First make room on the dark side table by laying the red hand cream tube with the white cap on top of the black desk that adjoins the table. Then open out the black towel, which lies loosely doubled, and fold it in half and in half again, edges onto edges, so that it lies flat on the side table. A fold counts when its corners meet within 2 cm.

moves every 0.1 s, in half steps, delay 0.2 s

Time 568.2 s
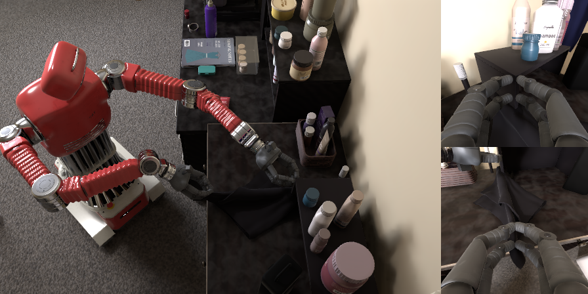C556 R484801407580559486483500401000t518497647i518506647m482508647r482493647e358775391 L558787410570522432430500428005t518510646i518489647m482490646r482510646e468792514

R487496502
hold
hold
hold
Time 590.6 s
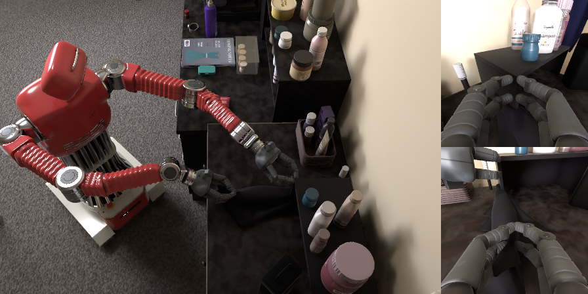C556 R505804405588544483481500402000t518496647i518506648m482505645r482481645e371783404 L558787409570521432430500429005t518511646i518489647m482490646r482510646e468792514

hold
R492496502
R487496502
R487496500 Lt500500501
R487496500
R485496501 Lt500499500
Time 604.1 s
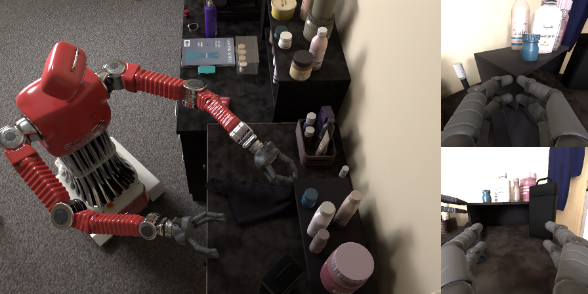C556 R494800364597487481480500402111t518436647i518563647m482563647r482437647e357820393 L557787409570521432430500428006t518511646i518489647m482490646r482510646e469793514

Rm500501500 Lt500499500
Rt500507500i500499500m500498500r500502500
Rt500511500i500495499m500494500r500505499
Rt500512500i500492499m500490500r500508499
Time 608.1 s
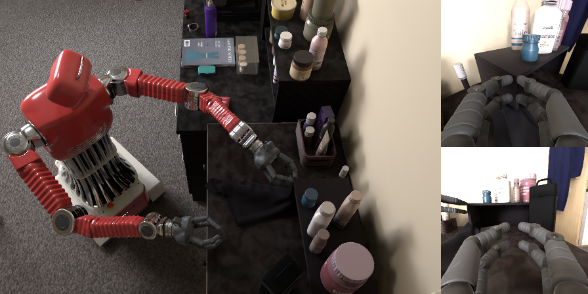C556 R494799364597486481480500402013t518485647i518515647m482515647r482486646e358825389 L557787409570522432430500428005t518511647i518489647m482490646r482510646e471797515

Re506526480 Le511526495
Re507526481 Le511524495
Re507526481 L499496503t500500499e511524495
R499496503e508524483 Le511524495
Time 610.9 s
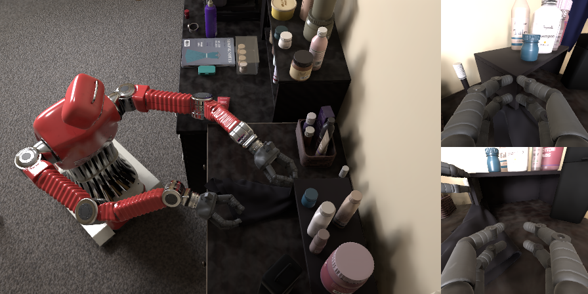C556 R512806384594525475474501404032t518475647i518524647m482524647r482476647e379820396 L557787409570521432430500428006t518511646i518489647m482490646r482510646e477810513

R510504511t500492500i500508500m500508500r500492500
R503500505r500494500
hold
hold
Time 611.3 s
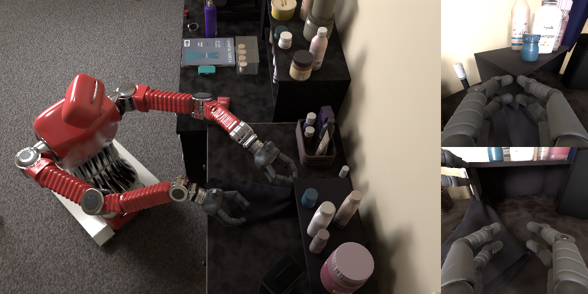C556 R515809387591531474472501404046t518469647i518531647m482530647r482469647e383816403 L557787409570521432430500428006t518511646i518489647m482490646r482510646e477810513

R505508502t500499500i500501500m500502500r500499500
R512520501t500499500i500502500r500498500
R510518502
R502508499t500499500
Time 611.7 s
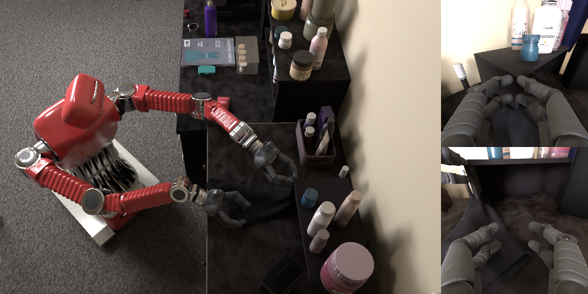C556 R516811388591531474472501404050t518467647i518533647m482533647r482467647e384816404 L557787409570521432430500428006t518511646i518489647m482490646r482510646e477809513

R498506501 Lt500499501
R498506501
hold
hold
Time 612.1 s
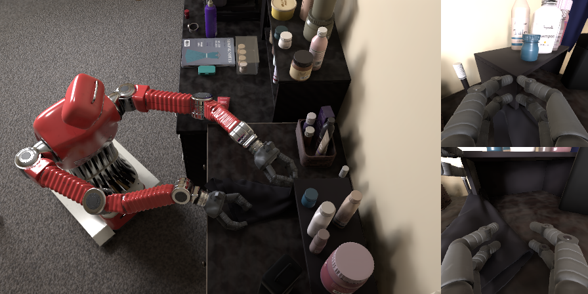C556 R517814387591531474472501404052t518466647i518534647m482534647r482466647e384818405 L557787409570521432430500428006t518511647i518489647m482490646r482510646e477809513

hold
Lt500499499
hold
R498500501
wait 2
R500498500
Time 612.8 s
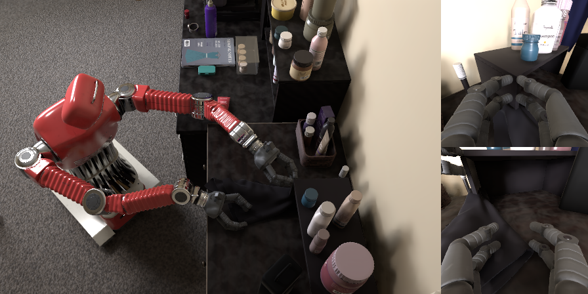C556 R517814387591531474472501404052t518466647i518534647m482534647r482466647e384818404 L557787409570521432430500428005t518511647i518489647m482490646r482510646e477810513

Lt500500499
hold
Rt500504500i500496500m500497500r500503500
Rt500503499i500495499m500495499r500505499
Rt500509498i500486497m500486497r500513498 Lt500499500
Rt500501500i500499500m500499500r500502500
Rt500503501i500498501m500498501r500503501
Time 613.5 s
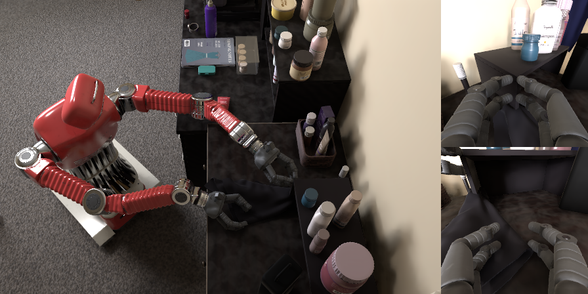C556 R517814387591531474472501404046t518469646i518531646m482531647r482467646e384818404 L557787409570522432430500428006t518511646i518489647m482490646r482510646e477810512

Rt500501500i500498500m500498500r500503500
Rt500507499i500489498m500489498r500510498 Lt500499500
Rt500501500i500499500m500499500r500501500
Rt500505500i500494499m500493499r500508499
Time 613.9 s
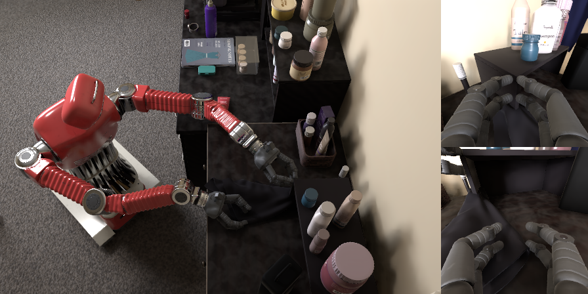C556 R517814387591531474472501404037t518473646i518526646m482526646r482472646e384818404 L557787409570521432430500428006t518511646i518489647m482490646r482510646e477810512

Rt500499501i500502501m500502501r500499501 Lt500499500
Ri500500501m500499500r500500501
Rt500507498i500490497m500490497r500510497
Rt500501501i500500501m500500501r500500501
Rt500504501i500499501m500499501r500503501
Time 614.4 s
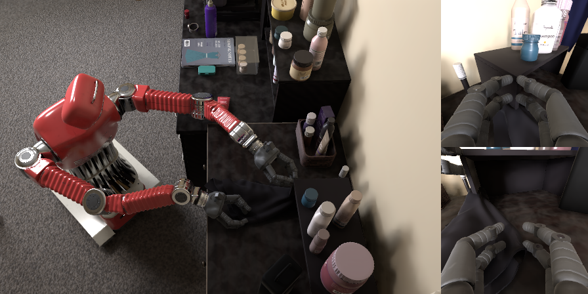C556 R517814387591531474472501404030t518475646i518522646m482522646r482476646e384818404 L557787409570521432430500428005t518511647i518489647m482490646r482510646e477810512

Rt500502500i500498500m500497500r500504500
Rt500511496i500484495m500484495r500516495
Rt500503500i500498500m500498500r500502500
Rt500502501i500501502m500500501r500503501
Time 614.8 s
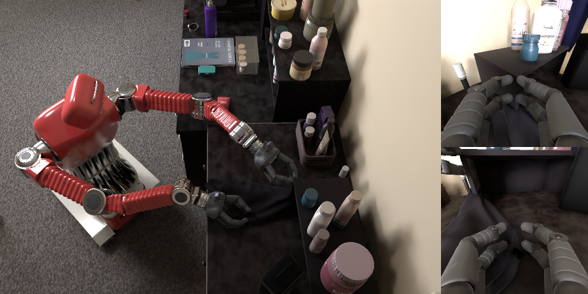C556 R517814387591531474472501404020t518481646i518518646m482518646r482480646e384818404 L557787409570521432430500428005t518511647i518489647m482490646r482510646e477810513

Rt500501500i500499500m500494498r500507498
Rt500499500i500502501m500500501r500500501
Rt500502500i500498500m500497500r500503500
Rt500501500i500499500m500497499r500504499
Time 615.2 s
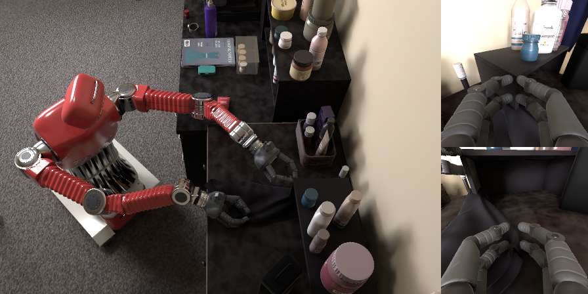C556 R517814387591531474472501404011t518485646i518513645m482515646r482483646e384818404 L557787409570521432430500428005t518511647i518489647m482490646r482510646e477810513

Rt500509497i500487495m500485494r500516494
Rt500500501i500499501m500497500r500503500
Rt500499500i500500501m500497499r500503499
Rt500506498i500492497m500485494r500515495
Rt500499501i500503501m500499500r500501500
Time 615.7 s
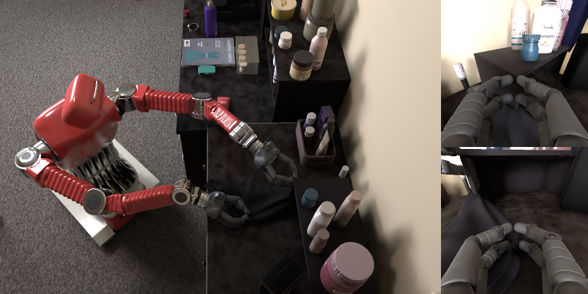C556 R517814387591531474472501404000t518490644i518506644m482513646r482486646e384818404 L557787409570521432430500428005t518511647i518489647m482490646r482510646e477810513

Rt500498501i500501501m500499500
Rt500503499i500494498m500490496r500510496
Rt500499501i500504501m500499500r500501500
Rt500503501i500501501m500496500r500504500
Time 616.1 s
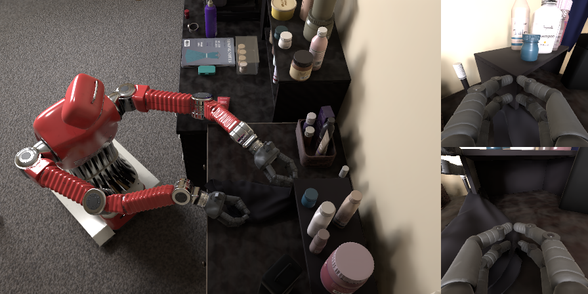C556 R517814387591531474472501404003t518489646i518508645m482513646r482486646e384818404 L557787409570521432430500428005t518511647i518489647m482490646r482510646e477810513

Ri500500503m500501501r500499501
Rt500504500i500498501 Lt501499500
Rt500505500i500496500
Rt500505500i500494499
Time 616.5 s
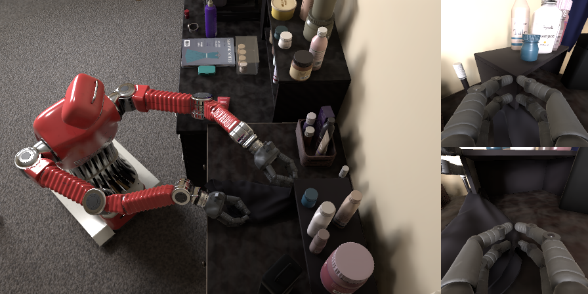C556 R517814387591531474472501404002t518490646i518509646m482512647r482486647e384818404 L557787409570521432430500428005t518511647i518489647m482490646r482510646e477810513

Rt500505500 Lt500499500
Rt500506500
Rt500503499i500495498m500496499r500504499
Rt500510495i500485493m500486494r500514495
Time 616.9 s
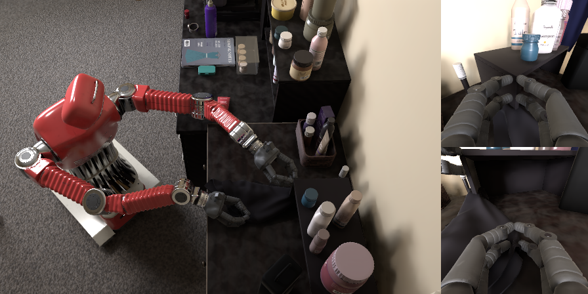C556 R517814387591531474472501404000t518494647i518506648m482513647r482485647e384818404 L557787409570521432430500428005t519510647i518489647m482490646r482510646e477810513

Rt500518489i500473484m500474487r500526488
Rt500526484i500463475m500465479r500535480
Rt500525484i500463474m500465478r500534479 Lt499499500
Rr500533480
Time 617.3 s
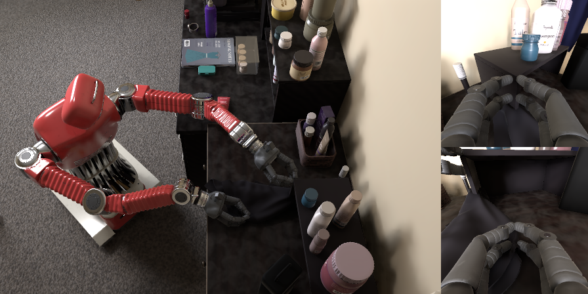C556 R517814387591531474472501404000t518496647i518506648m482510646r482488646e384818404 L557787409570521432430500429005t519510647i518489647m482490646r482510646e477810513

Rm500467479
Lt500500499
R498490501
R499478503
R497468512500498500500
R496466524500496500500
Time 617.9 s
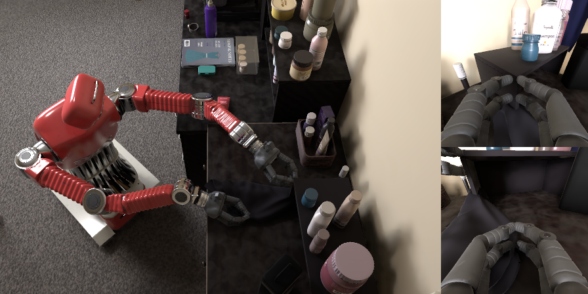C556 R517813387591531474472501404000t518496646i518506647m482509646r482489646e384818405 L557787409570521432430500428006t518511646i518489647m482490646r482510646e477810513

R495468531500494500500 Lt500499500
R493472537500492500500
R493478532500494500500
R495486527500494500500
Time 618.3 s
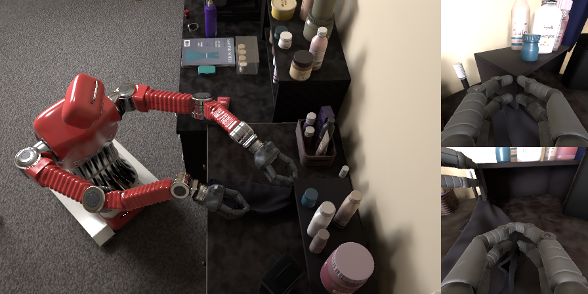C556 R516807393592531477475501403000t518496646i518506647m482509646r482489646e385815405 L557787409570521432430500428006t518511646i518489647m482490646r482510646e477810513

R496490524500494500500
R494490520500496500500 Lt501499500
R493490523500496500500
R493490523500494500500
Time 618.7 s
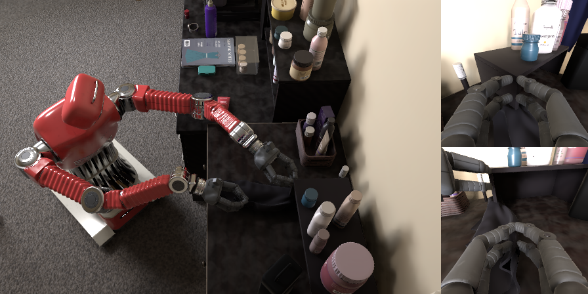C556 R516805398593531481479501402000t518496646i518506647m482509646r482489646e384815404 L557787409570521432430500428006t518511647i518489647m482490646r482510646e477810513

R495492518
hold
hold
R498496501 Lt500499500
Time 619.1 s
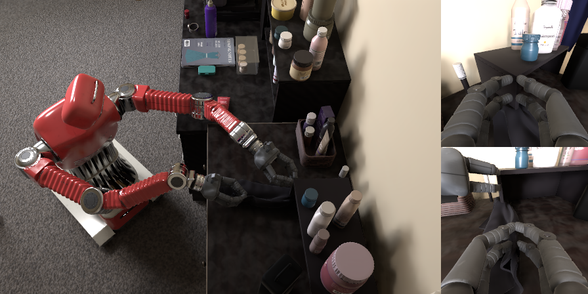C556 R515803402593531483482501402000t518496646i518506647m482509646r482489646e384815403 L557787409570521432430500428005t519511647i518489647m482490646r482510646e477810513

hold
Lt499499499
hold
R493496503
R487496506
R485496505 Lt500499500
R485496505
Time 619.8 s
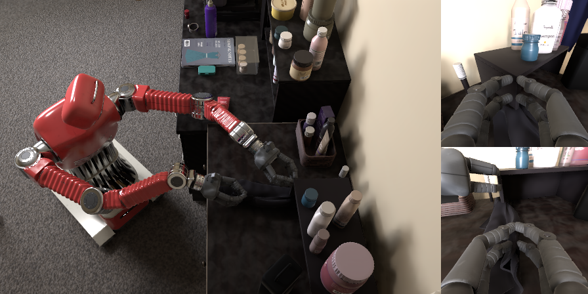C556 R514803403593531483482501402000t518496646i518506647m482509646r482489646e383815403 L557787409570521432430500428006t518511646i518489647m482490646r482510646e477810513

R484494503
R484494503
hold
hold
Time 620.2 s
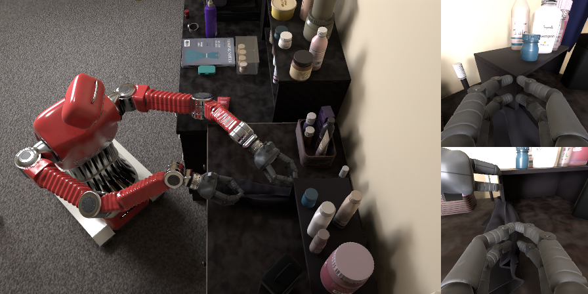C556 R511803403594531483482501402000t518496646i518506647m482508646r482489646e382816400 L557787409570521432430500428005t518511646i518489647m482490646r482510646e477810513

Lt501499500
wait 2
R494494501
R490494502 Lt500499500
R487496502
R487496502
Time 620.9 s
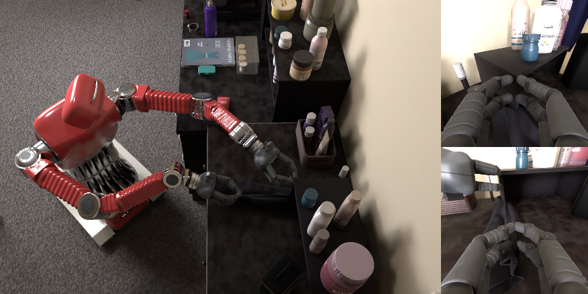C556 R510803403594531483482501402000t518496646i518506647m482508646r482489646e381817399 L557787409570521432430500428005t519511647i518489647m482490646r482510646e477810513

R489496501
R491496500
R493496499
Lt499499499
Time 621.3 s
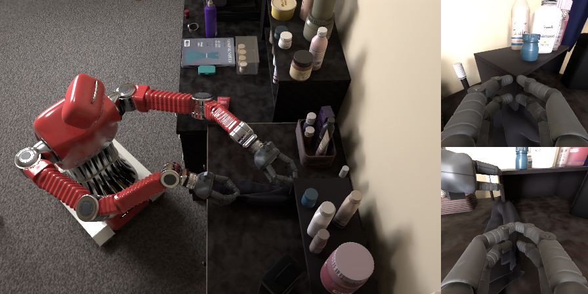C556 R508803404594531483482501402000t518496646i518506647m482508646r482489646e380817397 L557787409570521432430500429005t519511647i518489647m482490646r482510646e477810513

R496496502
hold
R496496502
R494496501 Lt500499500
R491496500
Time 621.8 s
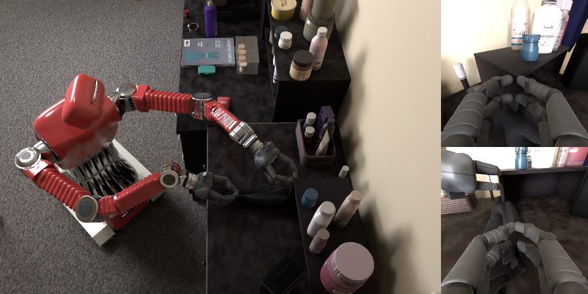C556 R508803403594531483482501402000t518496646i518506647m482508646r482489646e379818397 L557787409570521432430500428005t518511646i518489647m482490646r482510646e477810513

R491496500
R489496501
R489494501 Lt501499500
R489494501
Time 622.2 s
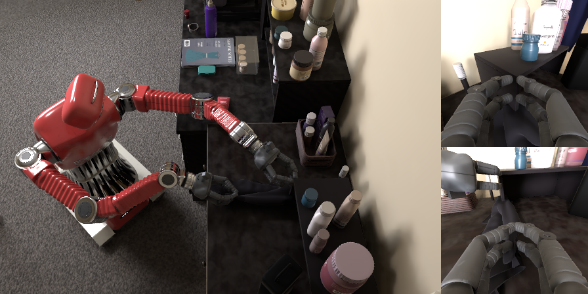C556 R507803403594531483482501402000t518496646i518506647m482508646r482489646e379818396 L557787409570521432430500429005t518511647i518489647m482490646r482510646e477810513

hold
hold
R496496502
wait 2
R492496502
R489496501
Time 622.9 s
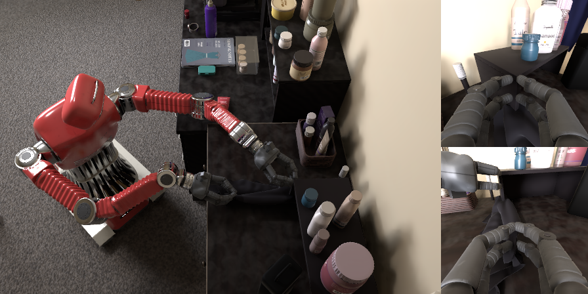C556 R506803403594531483482501402000t518496646i518506647m482508646r482489646e378818395 L557787409570521432430500429005t519511647i518489647m482490646r482510646e477810513

R489496501 Lt500499499
R487496502
R487496500
R487494500 Lt499499500
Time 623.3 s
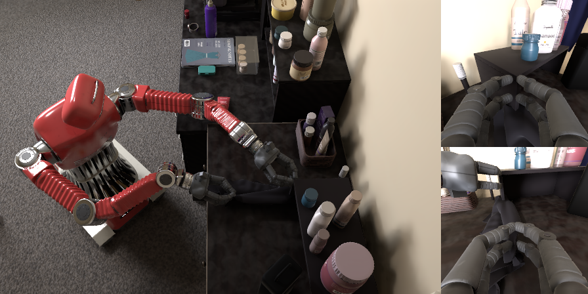C556 R505803403594531483482501402000t518496646i518506647m482508646r482489646e377819394 L557787409570521432430500429005t519511647i518489647m482490646r482510646e477810513

hold
hold
hold
hold
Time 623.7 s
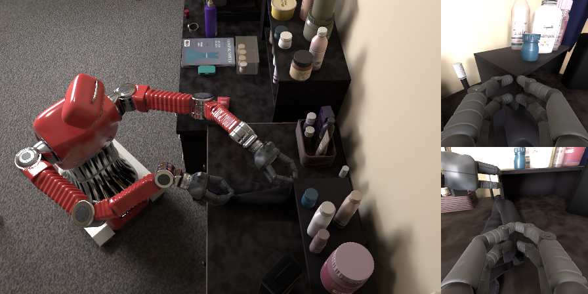C556 R503803403594531483482501402000t518496646i518506647m482508646r482489646e377819393 L557787409570521432430500428006t518511647i518489647m482490646r482510646e477810513

R492494502
R489494501
R487494500 Lt501498500
R487494500
R487496500
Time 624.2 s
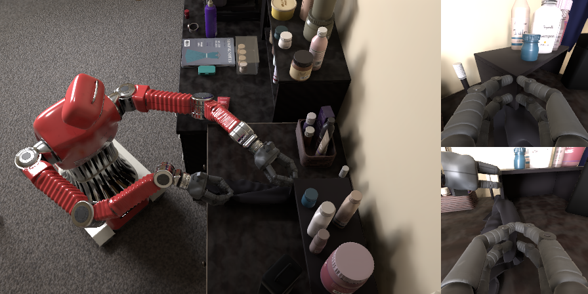C556 R502803403594531483482501402000t518496646i518506647m482508646r482489646e376819392 L557787409570521432430500429006t518511647i518489647m482490646r482510646e477810513

R490498502
R490496502 Lt500499499
R487496502
R492496502
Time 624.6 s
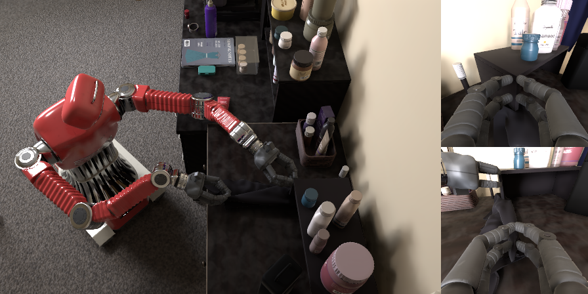C556 R500803403594531483482501402000t518496646i518506647m482507646r482490646e375820391 L557787409570521432430500429005t519510647i518489647m482490646r482510646e477810513

hold
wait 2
R496496500
R492496502 Lt500499500
R491496500
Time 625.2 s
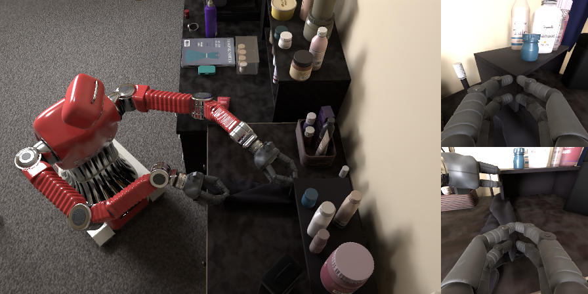C556 R499803403594531483482501402000t518496646i518506647m482507646r482490646e374820390 L557787409570522432430500428005t519511646i518489647m482490646r482510646e477810513

R490496502
R490496502
R489498501
R489498501
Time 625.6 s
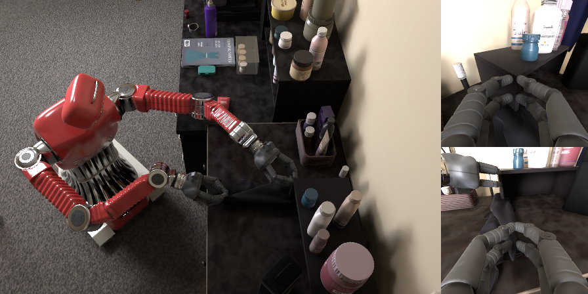C556 R498803403594531483482501402000t518496646i518506647m482507646r482490646e373821389 L557787409570521432430500429005t519511647i518489647m482490646r482510646e477810513

R489496501
hold
hold
hold
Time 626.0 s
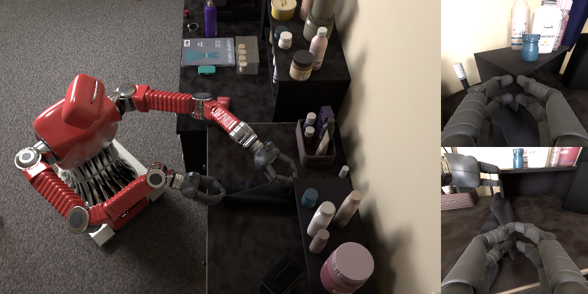C556 R496803403594531483482501402000t518496646i518506647m482507646r482490646e372821388 L557787409570521432430500429005t519511647i518489647m482490646r482510646e477810513

hold
R494496501
R491496500
R489496501
R488496503
R487496502
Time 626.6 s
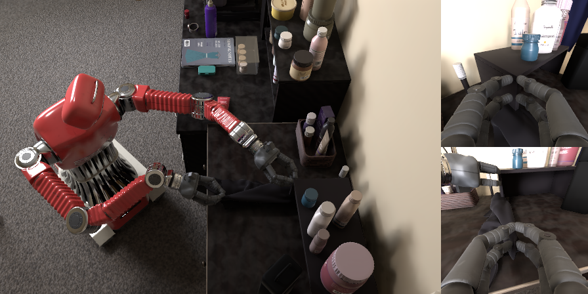C556 R495803403594531483482501402000t518496646i518506647m482507646r482490646e372822387 L557787409570521432430500429005t519511647i518489647m482490646r482510646e477810513

R487496500 Lt499499499
R487496502
R487496502
hold
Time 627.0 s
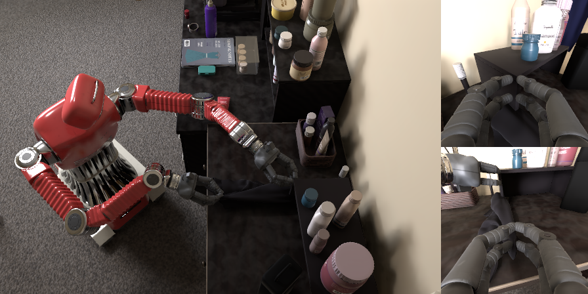C556 R493803403594531483482501402000t518496646i518506647m482507646r482490646e371822386 L557787409570521432430500429005t518511647i518489647m482490646r482510646e477810513

Lt500499500
hold
Lt501499500
hold
R490494502
R487492502
R485492501
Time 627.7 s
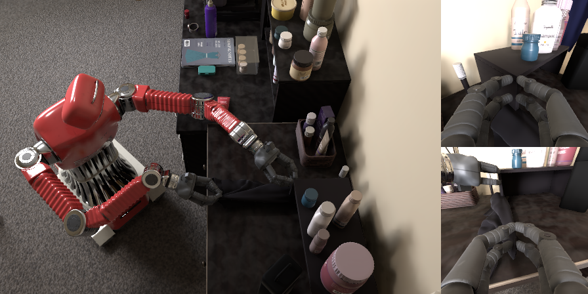C556 R493803403594531483482501402000t518496646i518506647m482507646r482490646e370823385 L557787409570522432430500428006t518511646i518489647m482490646r482510646e477810513

R485492501
R485492501
R486494502
R484494503
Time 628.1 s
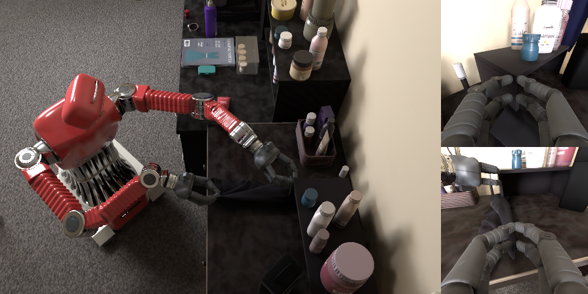C556 R491803403594531483482501402000t518496646i518506647m482507646r482490646e369823384 L557787409570521432430500429006t519511646i518489647m482490646r482510646e477810513

R485494501
R487494500
Lt500498500
hold
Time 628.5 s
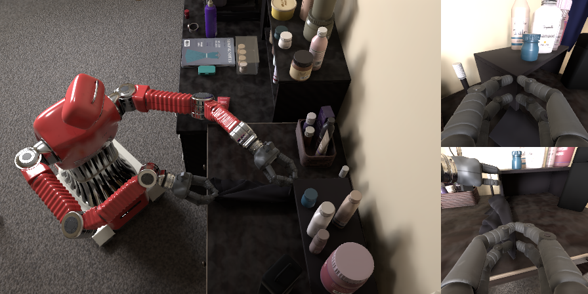C556 R489803403594531483482501402000t518496646i518506647m482507646r482490646e368823383 L557787409570521432430500429006t518511647i518489647m482490646r482510646e477810513

hold
R490494502e499506498
R486494502 Lt500497499
R485496501
R482492500
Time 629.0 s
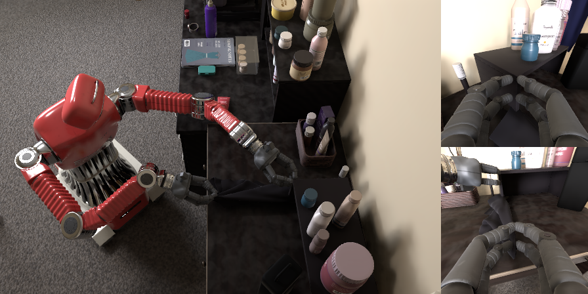C556 R488802403594531483482501402000t518496646i518506647m482507646r482490646e368824383 L557787409570521432430500429006t518511647i518489647m482490646r482510646e477810513

R482494500
R483494501
R483494501
R482492500 Lt501497499
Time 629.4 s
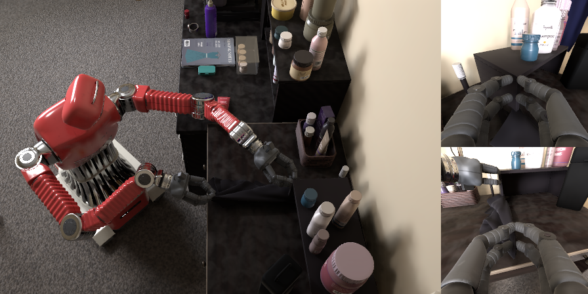C556 R486803403594531483482501402000t518496646i518506647m482507646r482490646e367824382 L556787409570521431430500429006t518511647i518489647m482490646r482510646e477810513

hold
hold
hold
hold
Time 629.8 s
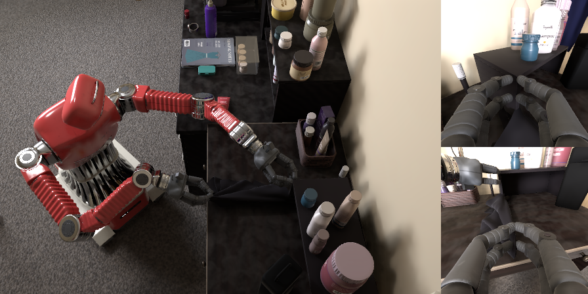C556 R485802403594531483482501402000t518496646i518506647m482507646r482490646e366825381 L556787409570521431430500429006t519511647i518489647m482490646r482510646e477810513

R488494503 Lt500497499
R486494502
R482494500
R482494500
R483494501
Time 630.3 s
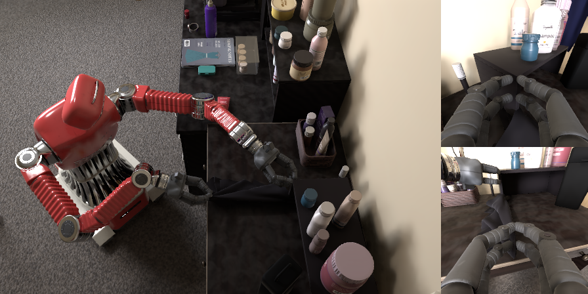C556 R484803403594531483482501402000t518496646i518506647m482507646r482490646e365825381 L556787409570521431430501429006t519511647i518489647m482490646r482510646e477810513

R483494501 Lt500496499
R484494499
R485494501
R487494502
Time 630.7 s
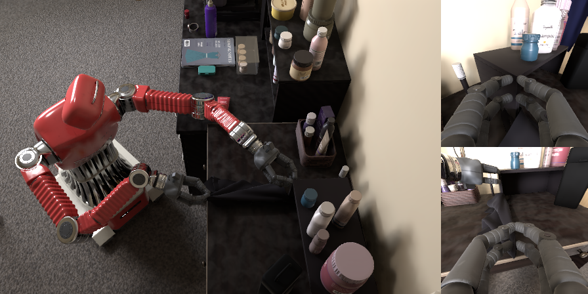C556 R482803403594531483482501402000t518496646i518506647m482507646r482490646e364825380 L556787409570521431430501429006t518511647i518489647m482490646r482510646e477810513

hold
hold
hold
hold
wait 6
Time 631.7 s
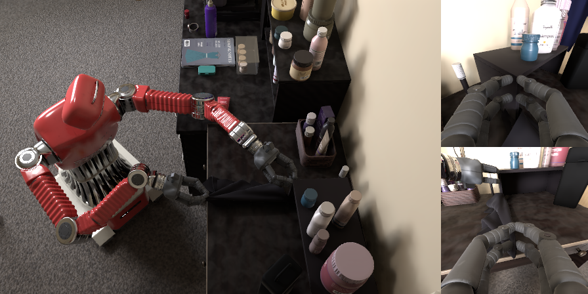C556 R481803402594531483482501402000t518496646i518506647m482507646r482490646e363825379 L556787409570521431430501429006t518511647i518489647m482490646r482510646e477810513

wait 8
R490494502
hold
R490492502
R490492502
R489492501
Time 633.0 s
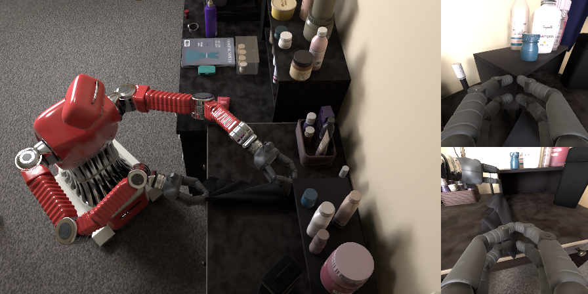C556 R481803403594531483482501402000t518496646i518506647m482507646r482490646e363826379 L556787409570521431430501429006t518511647i518489647m482490646r482510646e477810513

R487494502
hold
hold
hold
